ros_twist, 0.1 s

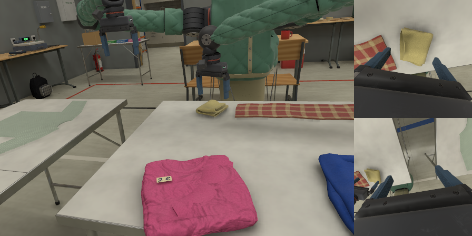R 616 -409 985, 0 0 -100, 0 -100 0, 110. L 534 -90 797, -1 1 -100, -45 -90 0, 110. Camera 1481 53 1100, -88 -28 -38, -26 96 -9

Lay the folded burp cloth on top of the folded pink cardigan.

right_twist: {linear: {x: 0.005, y: -0.001, z: 0.003}, angular: {x: 0.00, y: 0.00, z: 0.00}}
right_gripper: {position: 0.110}
left_twist: {linear: {x: 0.003, y: -0.005, z: -0.135}, angular: {x: 0.01, y: 0.00, z: -0.12}}
left_gripper: {position: 0.110}
